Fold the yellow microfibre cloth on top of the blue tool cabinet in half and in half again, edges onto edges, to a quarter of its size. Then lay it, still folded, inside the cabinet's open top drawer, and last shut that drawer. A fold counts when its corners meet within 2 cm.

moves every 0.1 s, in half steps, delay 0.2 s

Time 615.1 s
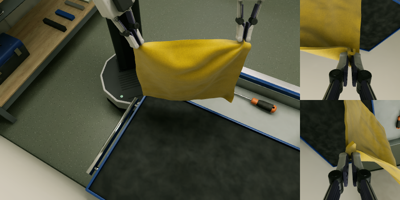C561 R486608353535590474570493571005e434564440 L552607354496585447600499491004e532568459

hold
hold
hold
hold
hold
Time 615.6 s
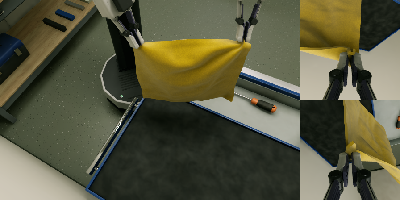C561 R486608353535590474570493571005e434564440 L552607354496585447600499491004e532568459

hold
hold
hold
hold
hold
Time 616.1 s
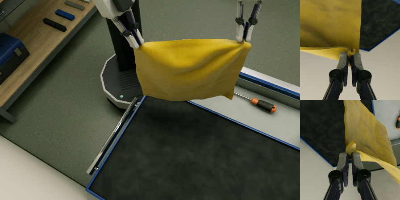C561 R486608353535590474570493571005e434564440 L552607354496585447600499491004e532568459

hold
hold
hold
hold
hold
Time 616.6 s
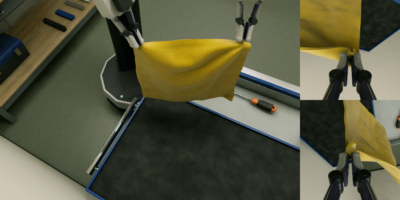C561 R486608353535590474570493571005e434564440 L552607354496585447600499491004e532568459

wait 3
R496498502 L501498503
R494498503 L502498504
R492498502 L502498504
R494498503 L502498504
hold
hold
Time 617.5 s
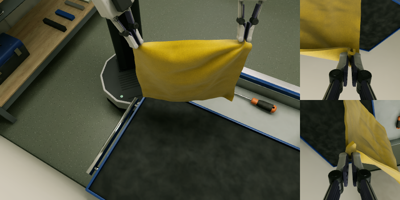C561 R485608353535590474570493571005e433564440 L552607354496585447600499491004e533568459

hold
hold
hold
hold
hold
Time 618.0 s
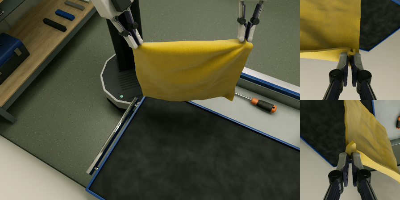C561 R485607353535590474570493571005e433564440 L553607354496585447600499491004e533569459

R496498502 L499500502
hold
hold
hold
hold
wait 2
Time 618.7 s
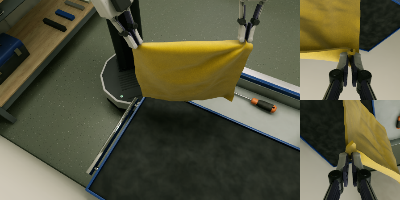C561 R485607353535590474570493571005e433564440 L553608354496585447600499491004e533569459

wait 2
L496498502
R498502503 L496500502
R495510504495500497500 L495510504
R493520505491500495500 L495520504
R492528507488500493500 L494530503
R489534503488502493500 L494536499
R489540491487502495500 L493542489497500501500
R491544479489502499500 L492544477
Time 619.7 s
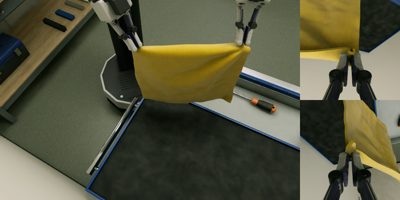C561 R484611353538587470570495571005e433561443 L552611354496585447600499491004e533568459

R494546471490502501500 L492546470496500500500
R492546466492502502500 L495546465496500500500
R492542466493502500500 L495542465496500500500
R493536464494502499500 L493536464496502500500
R493530464494502499500 L493528464493500500500
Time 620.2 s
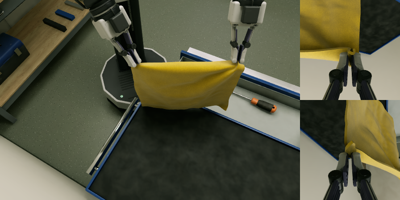C561 R483622347539584462571500570005e433563442 L551623347496584445600499491004e532573454

R492526461495500497500 L494524462493500500500
R493522459495500497500 L495522460493500500500
R494522458496500495500 L496522459493500500500
R494520458495500497500 L496522459493500500500
R496518463495500497500 L498518464493500500500
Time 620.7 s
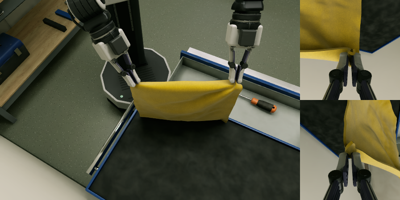C561 R482630337540582458571501570005e432568433 L550630337495582442600499491004e533583446

R496514475 L496514475
R496508486497502498500 L496508486496500500500
R496500495
R497498501498500499500 L498498503
R498498503
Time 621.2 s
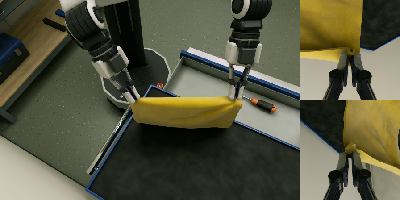C561 R481635328541580456572502570005e431573426 L550635328495579439600499491004e534593440

hold
hold
hold
hold
L500498507
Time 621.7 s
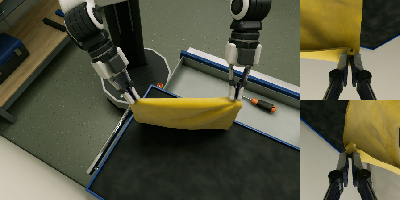C561 R481635328542579455572502570005e430573425 L549635328495579439600499491004e534594439

hold
hold
hold
hold
hold
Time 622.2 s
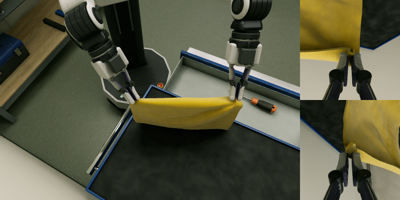C561 R481635328542579455572502570005e430573425 L550635328495579439600499491004e534593439

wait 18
R499508497500502500500 L500508496496500500500
R501518489498502499500 L501518487489502499500
R505530480499504497500 L502530473485502498500
R504534472498504496500 L503534467481504496500
R505538471498506496500 L502536464480504495500
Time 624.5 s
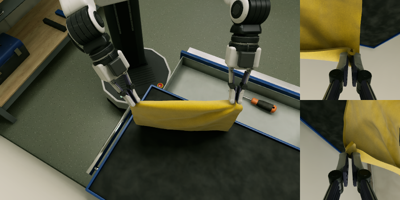C561 R481637327542579455572502569005e431575424 L550638326495576436599498490004e534595439

R504538472498506496500 L502536464479504497500
R503536474497504498500 L500538468478502499500
R500538472497504498500 L500538468478502499500
R496540470497502498500 L496540470478502499500
R495540469496502495500 L495540469477500500500
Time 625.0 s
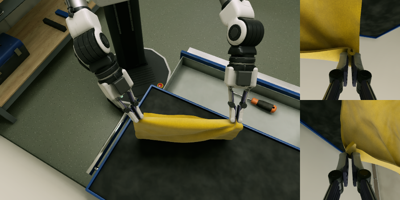C561 R483647319542577452575501566005e432582417 L551647316494565424599495488004e536603435

R492542470 L494542471477500500500
R491538472498502496500 L494540474478500501500
R494530478497500498500 L494532483481500501500
R496520486497500498500 L496522491487500499500
L497508501
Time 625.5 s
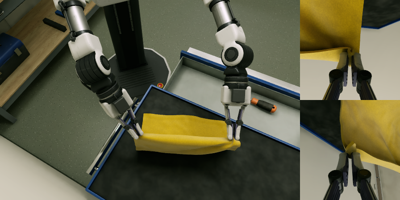C561 R482658310543575450576500565005e431593410 L550658308493551414599493488004e536614431

hold
hold
L499500511
R498500503
hold
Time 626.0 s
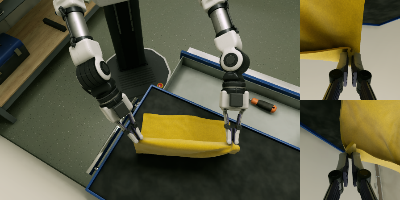C561 R482659309544574449576500565005e431595408 L550660306494547412599492489004e536619430

hold
hold
L498496512
hold
L496498511
L497498510
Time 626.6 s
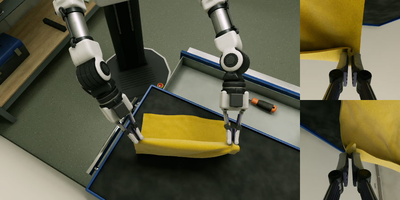C561 R482660309544574449576500565005e431595408 L550660306494547412599492488004e536618430

hold
hold
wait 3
R502504517503502502500 L501504522505502503500
R506512533507502504500 L505510535513502505500
R511520553510502506500 L511514550519504506500
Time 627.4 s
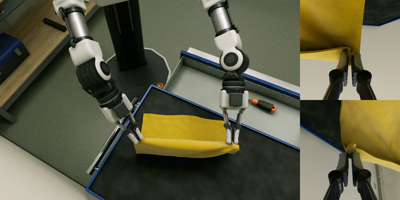C561 R482660309543574449576500565005e431596408 L550660306493547412599492488004e536618431

R513526563512502507500 L512520560526504508500
R513536565516502509500 L513528563530506503500
R512542560516502512500 L510538559535506499500
R510548554518502513500 L508548555537508496500
R509550549519502511500 L508552551537508496500
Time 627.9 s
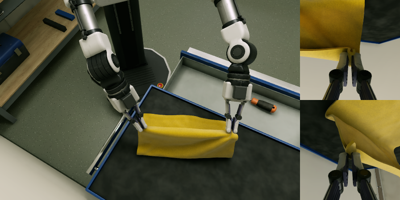C561 R485666322538581456577498563005e435591413 L553665318488563423599499484004e539609434

R507552543519502511500 L508554546533508494500
R507552536516500512500 L506554542529506494500
R506552529515500513500 L502556536525506493500
R504550525514500512500 L501554531524506495500
R502546520512500511500 L499552525519504495500
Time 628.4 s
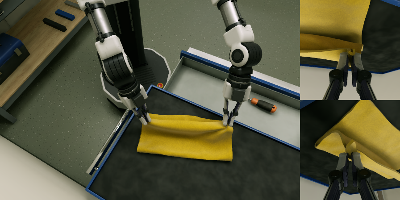C561 R487680332528590468578497562005e441594415 L555678328487582444598500478004e541612433

R502538513509500508500 L498544520514502496500
R499528509509500505500 L497530514508500498500
R498518508505500503500 L496518511505500499500
L498506508
hold
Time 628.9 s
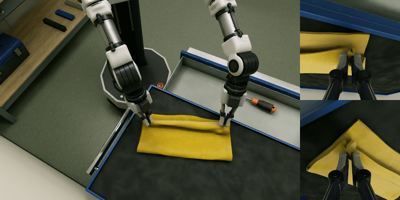C561 R488690335521595477579498562005e445602412 L555689332489589455597501477004e541620431

hold
hold
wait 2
L496498502
hold
hold
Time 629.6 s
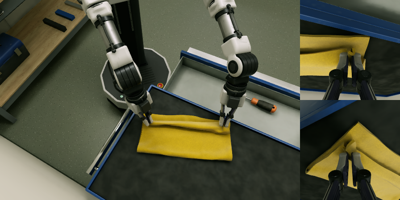C561 R488690335521595477579498562005e445603412 L555690332489589455597500476004e541621431

hold
R494498506 L498498508
R492498509 L499498511
R495498513 L499496513
R497498517 L498496515
R499498518 L498498515
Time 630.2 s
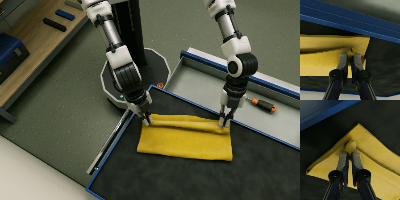C561 R488690336521595477579498562005e445602412 L555690332489589455597500476004e541622431

R498500515 L499498513
R499500509
hold
hold
hold
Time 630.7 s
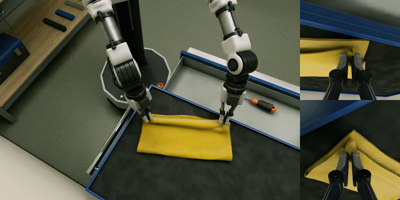C561 R488690338521595477579498562005e445600414 L555690334489589455597500476004e541618432

R496502502 L496504507
R496508502 L495508509
R496514502 L495512509
R496514502 L494510506
L497508505
L497502505
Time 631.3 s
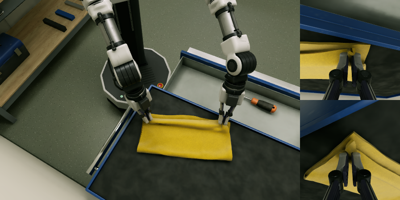C561 R488692338521595477579498562005e446601413 L555692335489589455597500476004e541618432

hold
hold
hold
R495500501500500500511 L501498503500500500511
R493500500500500500518 L503498502500500500518
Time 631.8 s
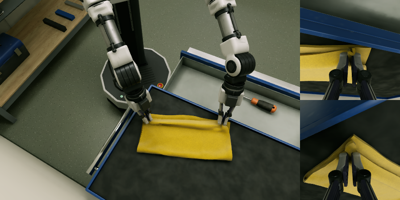C561 R488693338521595477579498562005e446602413 L555693335489589455597500476004e541618432

R489500496 L506498501
R488498493500500500511 L509496501500500500508
R486498492 L509496501
R487494495 L506490501
R490482497 L502480504
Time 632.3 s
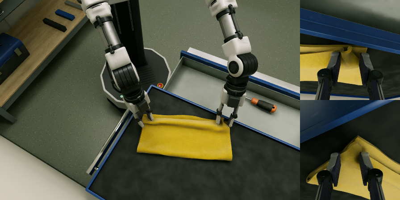C561 R486693337521595477579498562030e444602412 L557693334489589456597501476030e542620432

R495466501 L500464504
R496456502 L497456505
R498456503 L497454505
R498470503 L497470505
hold
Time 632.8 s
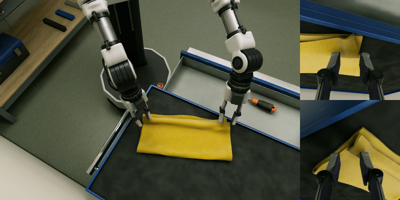C561 R484687336521595477579498562030e443599413 L558687334489589456597501476030e542618432

hold
hold
hold
L491500508496498500510
L483502513492494502528
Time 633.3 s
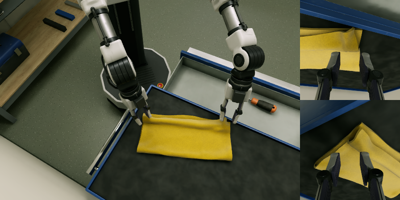C561 R485685336521595477579498562030e443597413 L558684334489589456597501476030e542617432

L476506518487492502500
L472510521485490503512
L474516517485490503500
L479522513485490503504
L484520507488494500500
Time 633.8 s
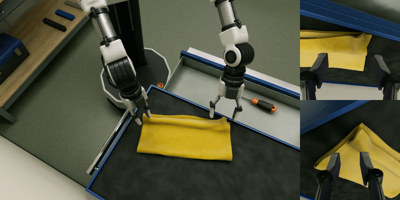C561 R484685336521595477579498562030e443597413 L553686337490584447598500482067e540607435

L490516506493496500500
hold
L498500503497498501500
L498498503
L498498503500500500500
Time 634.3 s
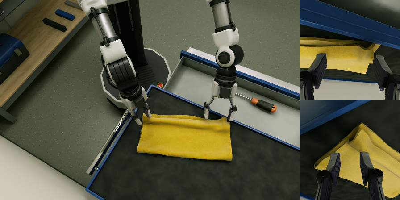C561 R484685336521595477579498562030e443598413 L551690337492580441599500486070e538604435

hold
hold
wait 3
L498502503
L498508503
L498512503
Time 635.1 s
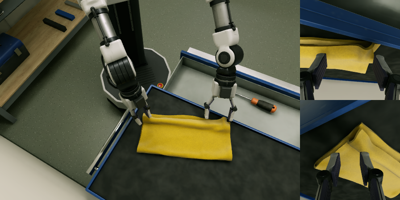C561 R484685336521595477579498562030e443597413 L551690337492580441599500487070e538604435

L498510503
L498510503
L497510505
L497510505
L498510503
